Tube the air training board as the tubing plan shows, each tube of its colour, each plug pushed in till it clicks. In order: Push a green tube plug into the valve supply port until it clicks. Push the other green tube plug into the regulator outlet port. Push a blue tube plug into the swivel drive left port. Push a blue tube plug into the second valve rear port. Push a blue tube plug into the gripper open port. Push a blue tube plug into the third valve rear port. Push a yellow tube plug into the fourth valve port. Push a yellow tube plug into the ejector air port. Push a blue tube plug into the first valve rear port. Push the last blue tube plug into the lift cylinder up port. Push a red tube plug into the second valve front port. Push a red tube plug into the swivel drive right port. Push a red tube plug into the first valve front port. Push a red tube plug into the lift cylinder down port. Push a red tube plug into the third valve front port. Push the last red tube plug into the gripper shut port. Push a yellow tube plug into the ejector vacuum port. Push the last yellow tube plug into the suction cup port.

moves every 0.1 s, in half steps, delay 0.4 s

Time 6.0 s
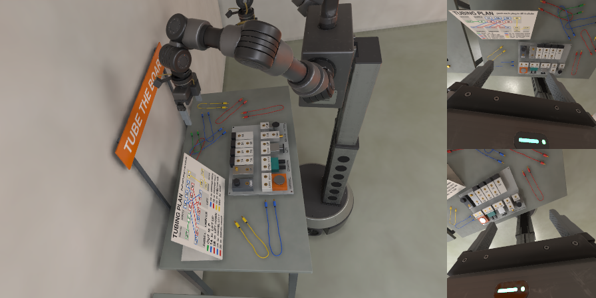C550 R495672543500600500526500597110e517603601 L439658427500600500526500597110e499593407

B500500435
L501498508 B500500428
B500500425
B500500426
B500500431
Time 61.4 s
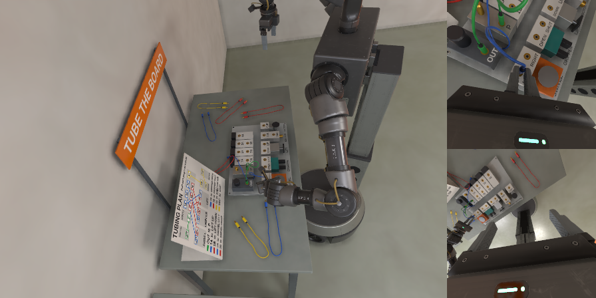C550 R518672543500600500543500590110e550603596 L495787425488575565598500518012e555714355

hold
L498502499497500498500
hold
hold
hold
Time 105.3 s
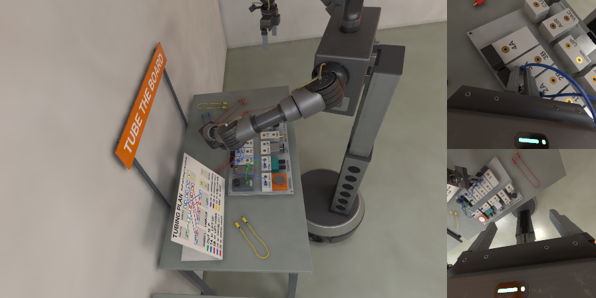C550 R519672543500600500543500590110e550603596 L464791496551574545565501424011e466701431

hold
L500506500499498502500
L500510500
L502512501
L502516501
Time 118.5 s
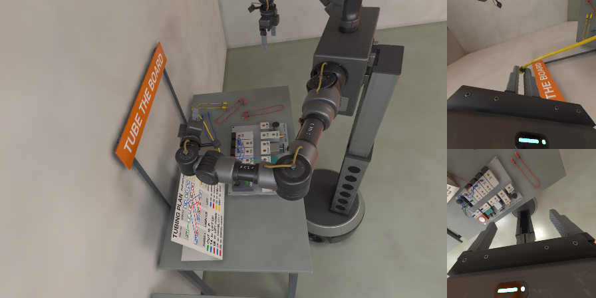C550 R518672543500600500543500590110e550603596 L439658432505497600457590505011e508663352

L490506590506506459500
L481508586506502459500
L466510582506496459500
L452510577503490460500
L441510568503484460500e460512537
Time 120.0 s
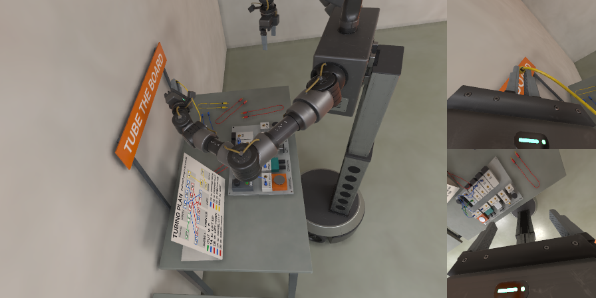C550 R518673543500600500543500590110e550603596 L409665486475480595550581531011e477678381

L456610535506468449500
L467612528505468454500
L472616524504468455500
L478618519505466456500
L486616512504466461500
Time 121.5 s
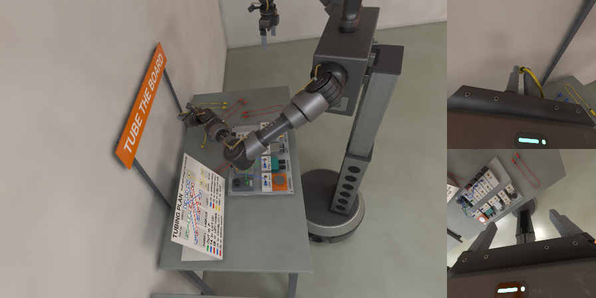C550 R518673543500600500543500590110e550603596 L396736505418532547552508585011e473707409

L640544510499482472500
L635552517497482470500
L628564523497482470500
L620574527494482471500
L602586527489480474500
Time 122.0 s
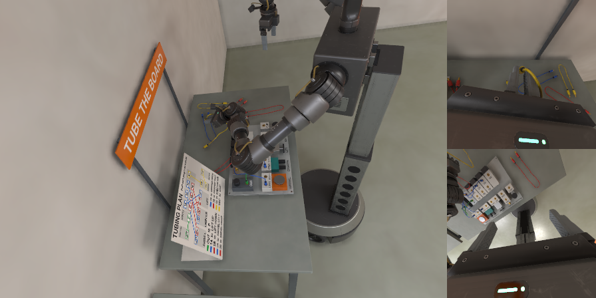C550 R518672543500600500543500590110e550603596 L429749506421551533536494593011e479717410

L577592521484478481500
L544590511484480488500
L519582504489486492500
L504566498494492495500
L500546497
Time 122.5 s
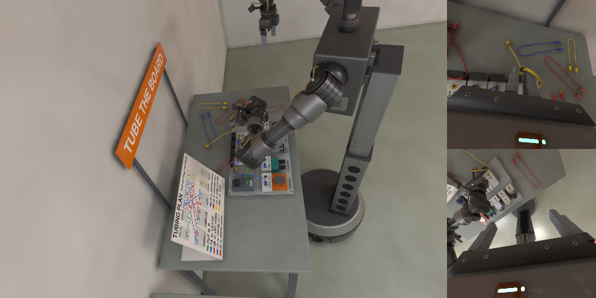C550 R518673543500600500543500590110e550603596 L461768511432572516517493598011e484728428

L498524499498500499500
L502508501
L502500501
hold
hold
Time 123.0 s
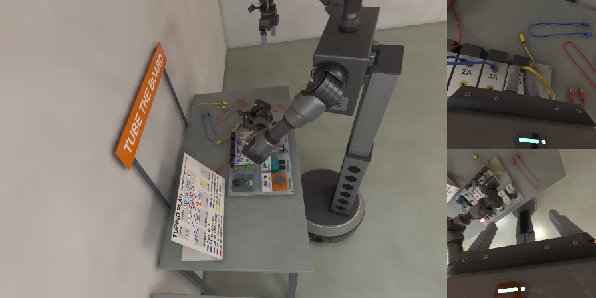C550 R518673543500600500543500590110e550603596 L465784512435576505507500600011e489733434

hold
hold
hold
L500500500
L501504498500500503500
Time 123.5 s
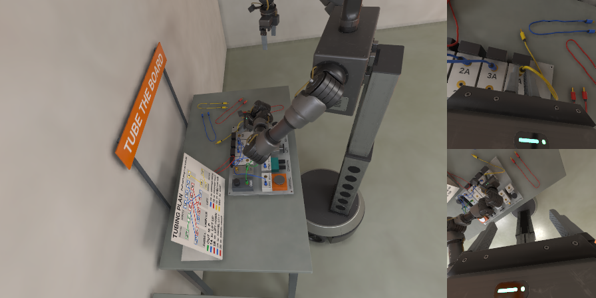C550 R518673543500600500543500590110e550603596 L465785512435576505507500600011e489734434

L501508498501500506500
L500510497
L501510498499500502500
L501510498
L503510500
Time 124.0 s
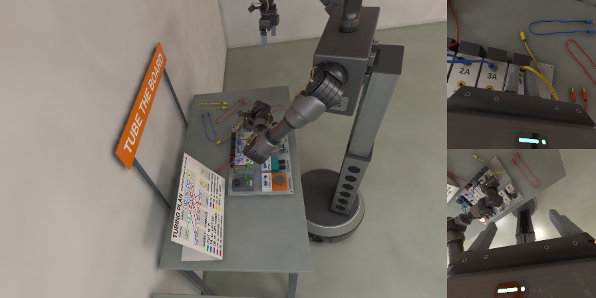C550 R518673543500600500543500590110e550603596 L465786512435575505507500600011e488732434

L500512500
L498514499
L498514499
L500514500
L500518500
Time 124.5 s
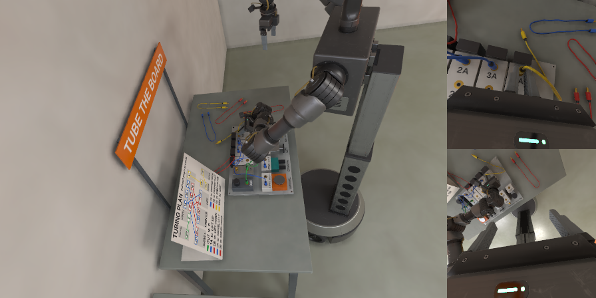C550 R518672543500600500543500590110e550603596 L465788512433574505508500600011e488732435

L501520498
L501522498
L501520498
L497502500500500500500
L500502500500500497500
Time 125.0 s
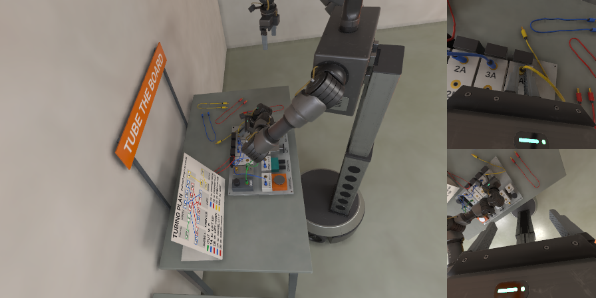C550 R518672543500600500543500590110e550603596 L465790512433574505507500600011e488732436

hold
hold
hold
hold
L500502500500500500517
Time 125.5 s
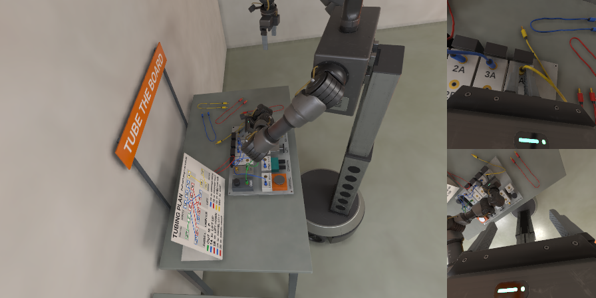C550 R518673543500600500543500590110e550603596 L465791512433574504507500600011e488732436

L501502498
hold
hold
hold
L500486500
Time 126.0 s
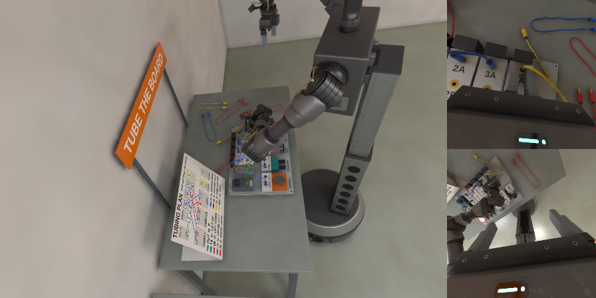C550 R518672543500600500543500590110e550603596 L465791512433574505507500600020e488732436

L498466499
L490442503
L482426507
L464426518
L444432528
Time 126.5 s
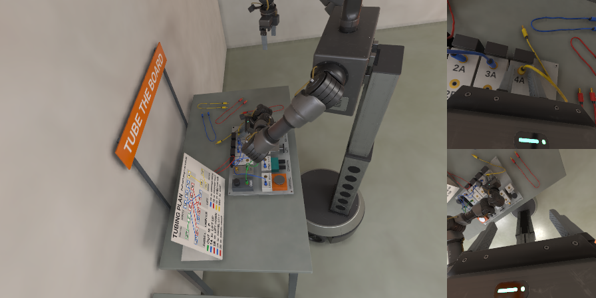C550 R518672543500600500543500590110e550603596 L465789512433574505507500600028e487732435

L436448532
L437462527
L450474523500500500500
L462482517
L479488512
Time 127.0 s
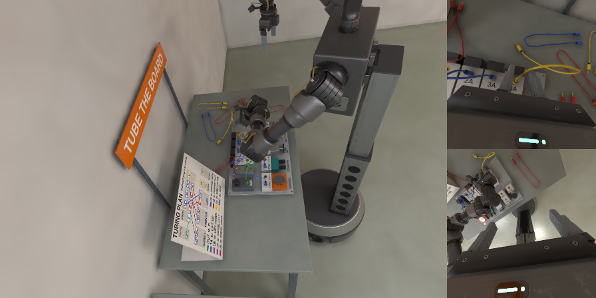C550 R518672543500600500543500590110e550603596 L457773515433574505507500600028e487732437

hold
hold
L500500500
hold
hold
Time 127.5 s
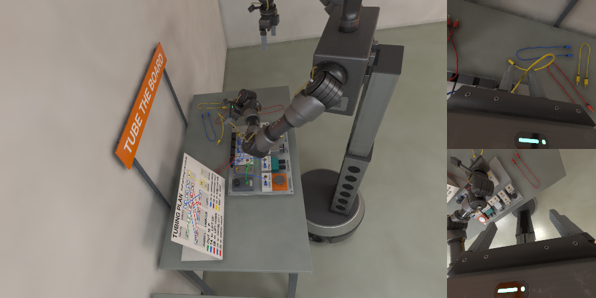C550 R518673543500600500543500590110e550603596 L447768520434575504507500600028e489733441

L501502498500502500500
L502506494501504498500
L506510489502508494500
L506512482503512492500
L506516472505514494500
L501518458505516496500
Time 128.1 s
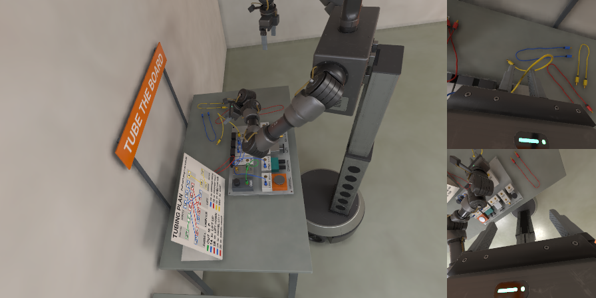C550 R518673543500600500543500590110e550603596 L447768520433574505508500600028e489733440

L498516446506518499500
L493514430503518502500
L489510412502518507500
L485504394499516512500e584526415
L481496376494516518500e589518409
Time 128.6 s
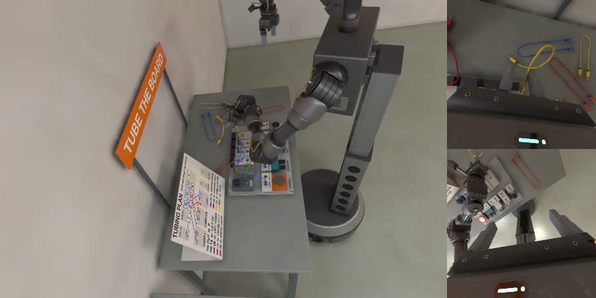C550 R518673543500600500543500590110e550603596 L448771515438577513517497598029e497740432

L480488360488516523500e589508405
L483478350481516528500e589498402
L486468346477516530500e587488405
L488458346473514532500e584480408
L494448352468514533500e581472416
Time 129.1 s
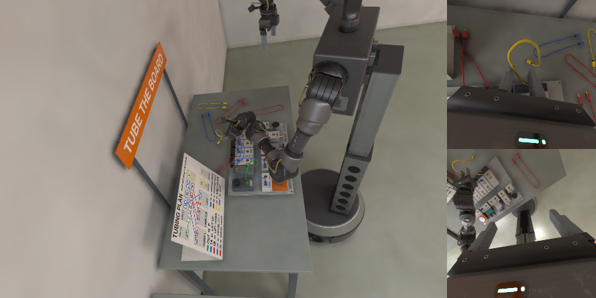C550 R518673543500600500543500590110e550603596 L445773488435572523534500594029e522749408

L500444367466514532500e574470428
L503442382466514529500e569470439
L507446405469512524500e557472451
L507450425473510522500e547474460
L505458446478508516500e536480472
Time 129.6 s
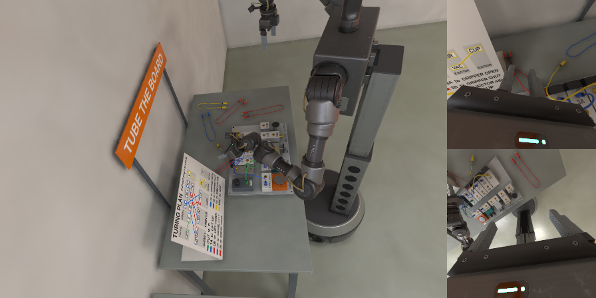C550 R518672543500600500543500590110e550603596 L442763452421558519542530585028e542743386

L504472465484506511500e525488484
L502484481
L500496493498500503500
hold
hold
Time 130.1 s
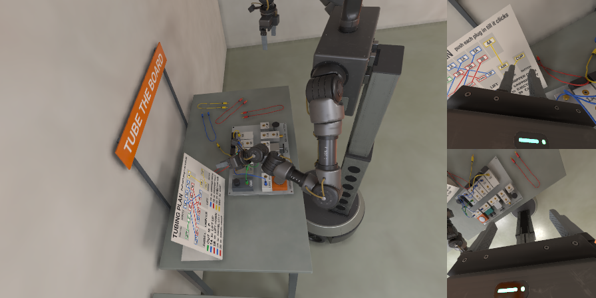C550 R518672543500600500543500590110e550603596 L443751432413546516542556571028e552737376

L502500501500500500500
hold
hold
B500500502
B499500509
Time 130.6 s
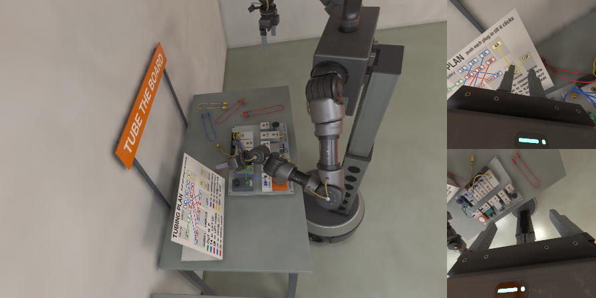C550 R518673543500600500543500590110e550603596 L443750430412545515542559570028e553737376

B497500520
B495500532
L502500494 B494500543
R502498494 B493500554
B492500562
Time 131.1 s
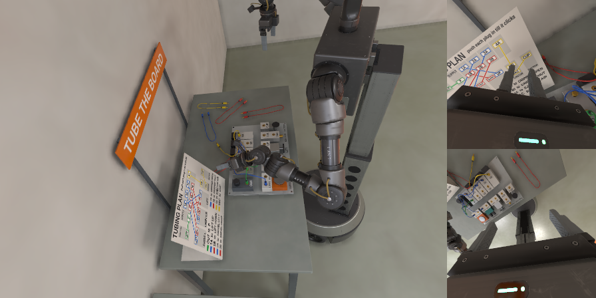C550 R517673541500600500540500592110e548603595 L445750427412545513540559571028e557737375

R500500497 L501500498 B490499570
B489499577
B489499580
L503498500 B489499582
B488499583
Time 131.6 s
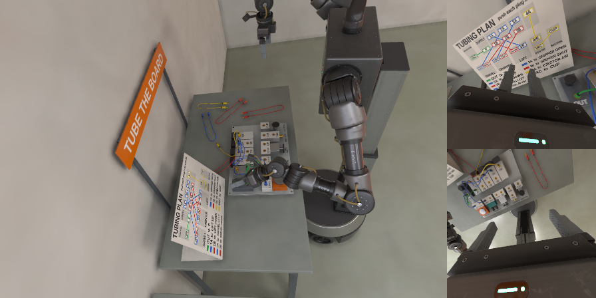C550 R512672525500600500524500597110e535603585 L461750400411545498527558576028e576737369

B489499579
B489499576
B490499570
B491499564
B493499555
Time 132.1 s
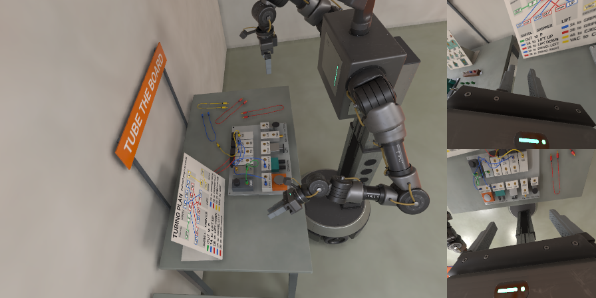C550 R511673494501600500492500600110e512603556 L502750359416545470502558581028e625736366

B494500545
L496500502 B495500535
R498500503 B497500522
L496498502 B498500511
R496500505 L496498502 B499500509
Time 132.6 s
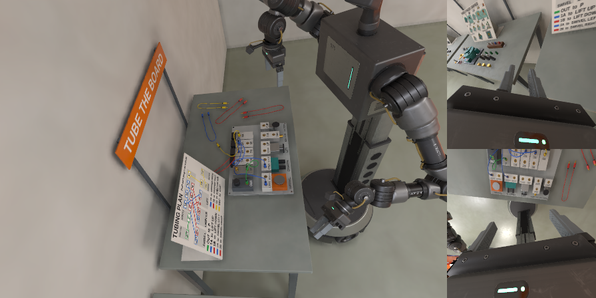C550 R516672474500600500471500596110e503603535 L537750340425545452484558580028e655736374

B500500520
B500500538
L504502498 B500500553
R505500494 B500500563
L507502498 B500500569
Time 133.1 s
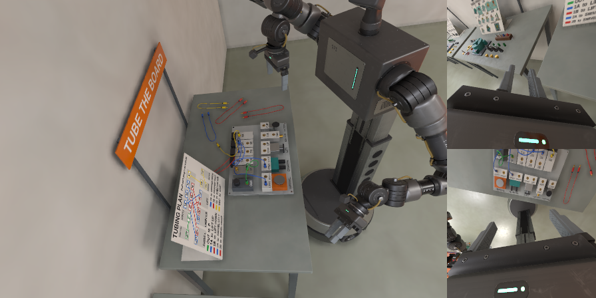C550 R517672469500600500465500594110e501603528 L546750336428545447479559578028e662737377

B500500569
R499500502 B500500565
B500500555
R499500502 L497498500 B500500540
L497498500 B500500523
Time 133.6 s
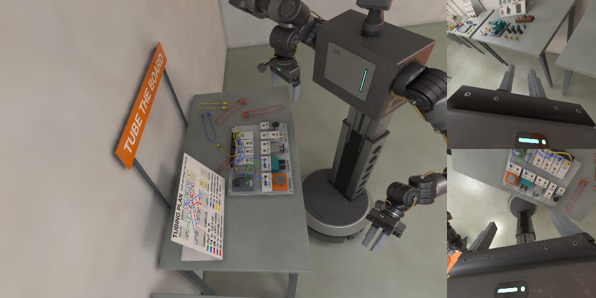C550 R524673447500600500445500583110e495603502 L582750325441545433462558572028e686736392

R498500503
R496500505 L494498501
hold
hold
L502502501
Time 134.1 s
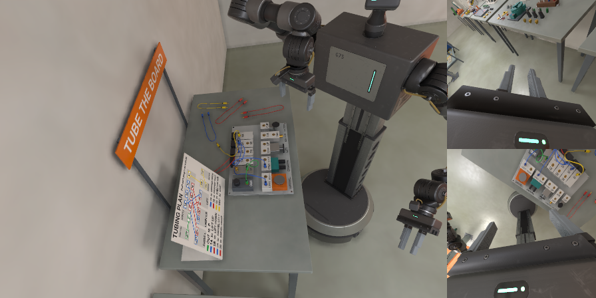C550 R530673436500600500435500576110e494603487 L603750323450545426453558566028e697736401

hold
hold
hold
hold
R486512509502518501460e500492513
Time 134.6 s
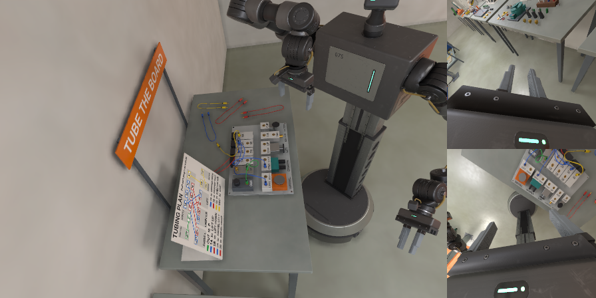C550 R529673437500600500435500576110e493603488 L602750323450545426453558566028e696737401

R474526518505540504460e500486523
R456546529508566506460e500480533
R444560538510584507500e504478535
R432570547510600510500e499486532
R427576553510610513500e480512520
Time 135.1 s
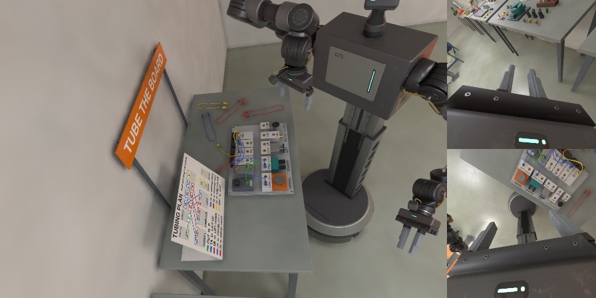C550 R527675439499600502444498583110e494601490 L602750323450545426453558566028e696737401

R422578557510614517500e460536510
R421580555509614522460e462538504
R418582556508616526460e470532503
R421582555508614529460e470538500
R425578556506612532471e464550498
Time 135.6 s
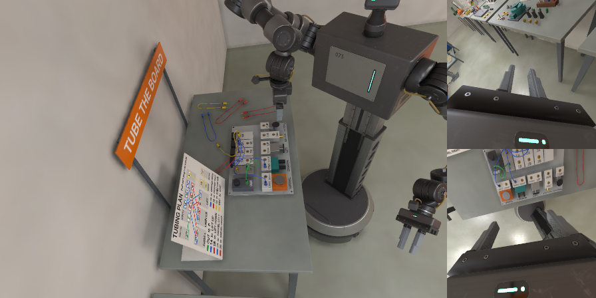C550 R511692450496599513525489596086e490602496 L602750323450545426453558566028e696737401

R426574555505612534500e461556498
R425576553504610538500
R419578554504612541500
R417578553502608544500
R417576553500608547500
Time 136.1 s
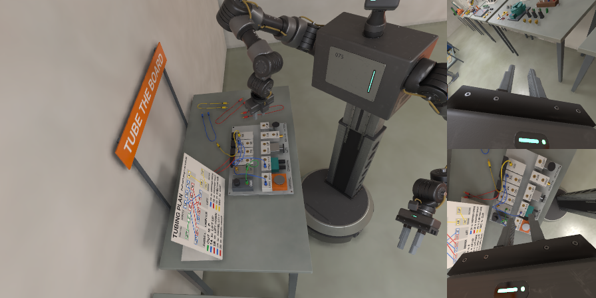C550 R494710463492597524591498540028e483610496 L602750323450545426453558566028e696737401

R420578553500606550500e469568502
R421578551499606552500e474568498
R423578552498604556500
R423580552497602558500
R423582552496600562500
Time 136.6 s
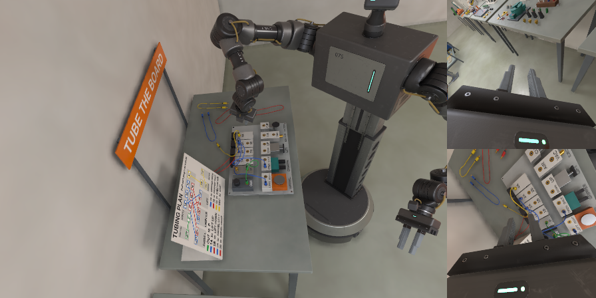C550 R472731478487591539575534444028e472630497 L602750323450545426453558566028e696737401

R420582553495598564500
R420580553495596566500
R419582554493596570500
R419584554491592571500
R422586554490588573500
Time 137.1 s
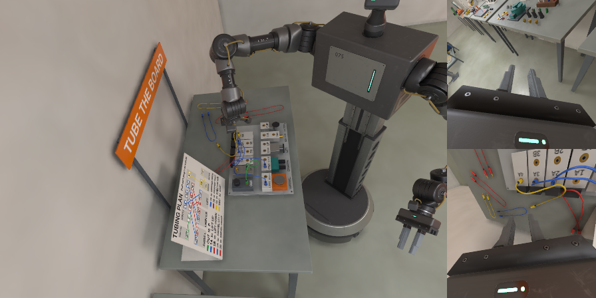C550 R455749490483585550495550413028e467645497 L602750323450545426453558566028e696737401

R434592545492574564500
R450596533493556550500
R472592514496530529500
R490580500498512513500e528588483
R502564494e524572491
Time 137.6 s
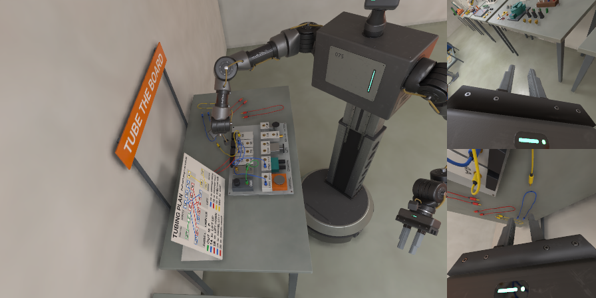C550 R435772505480576562411513455028e466674497 L602750323450545426453558566028e696737401

R502546497e518554499
R501526498
hold
R501502498
hold
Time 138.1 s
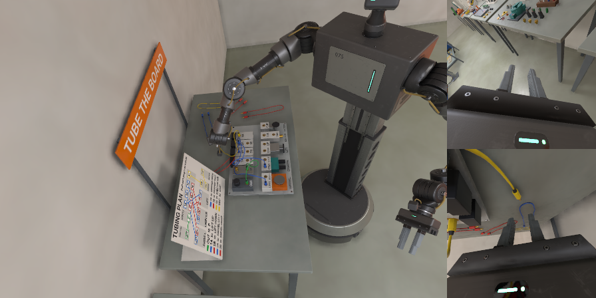C550 R431790507479574564405500468028e472694493 L602750323450545426453558566028e696737401

hold
R500514497
R501530496
R502544494e530554483
R500544493500498500500e536560482
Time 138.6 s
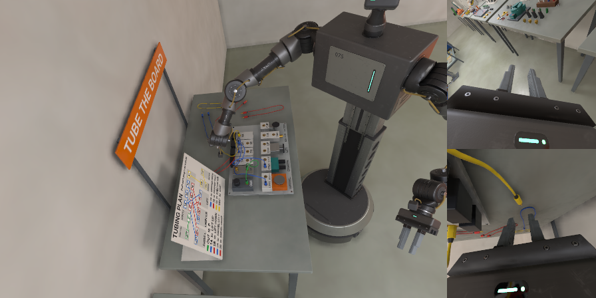C550 R432792507478574563405500468028e473695493 L602750323450545426453558566028e696737401

R500542497e540560480
R498532499
R500518500
hold
hold
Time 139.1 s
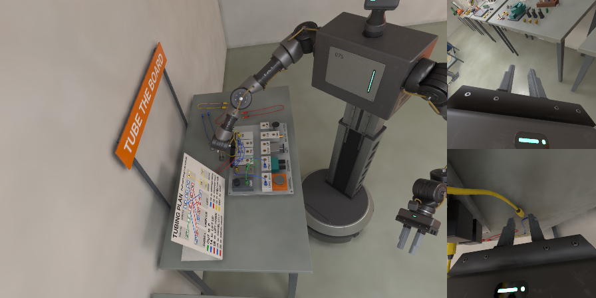C550 R432800506478574563405500467028e478705490 L602750323450545426453558566028e696737401

hold
R499500502500500500472
hold
R500500500
hold
hold
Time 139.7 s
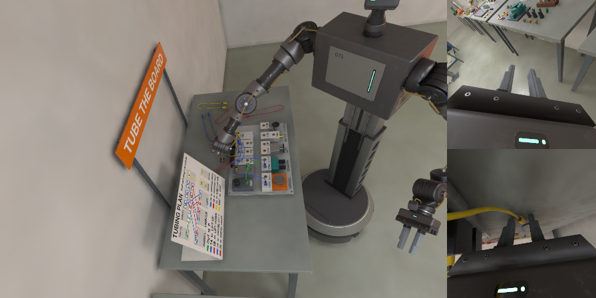C550 R431803506478574563406500467028e483711488 L602750323450545426453558566028e696737401

hold
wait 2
R500484500497502498500
R500466500490504493500
R499450502478508483500
R500446503465512474500
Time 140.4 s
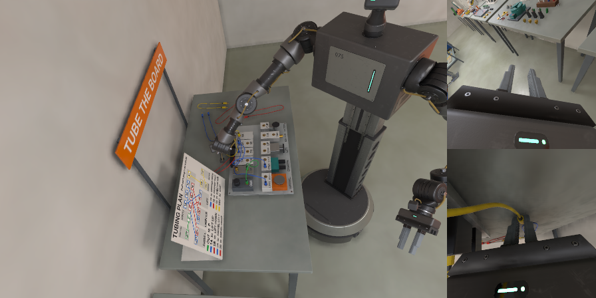C550 R431803506478574563406500467012e483711487 L602750323450545426453558566028e696737401

R500442503454516468500
R500440503448518466500
R503440502445518466500
R505438506443516469500
R515436514439514474500
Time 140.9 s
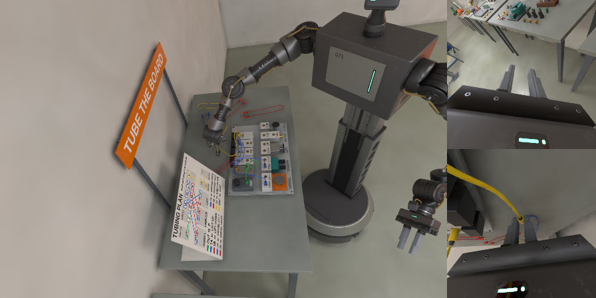C550 R431792506494588547404508473012e468692506 L602750323450545426453558566028e696737401

R525434524437516480500
R545436544436516485500
R564442558436516489500
R591450571438516493500
R613458570442514494500
